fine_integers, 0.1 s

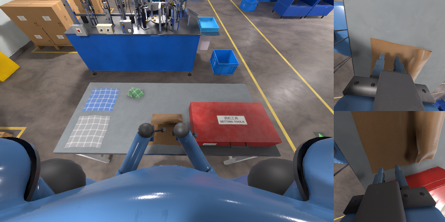R 368 -85 870, 23 -5 -97, 97 0 23, 32. L 367 104 871, 24 0 -97, 97 0 24, 29. Base. Head 0 58. Camera 99 0 1616, 53 0 -85, 0 -100 0
36793,-8468,87042,20831,20713,1928,3228,36659,10414,87099,20985,20920,2497,2948,0,0,0,-11,10128

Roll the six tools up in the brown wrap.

35037,-8386,86542,21514,21406,951,3228,34903,10517,86499,21606,21539,1335,2948,8,-2,6,-1,10127
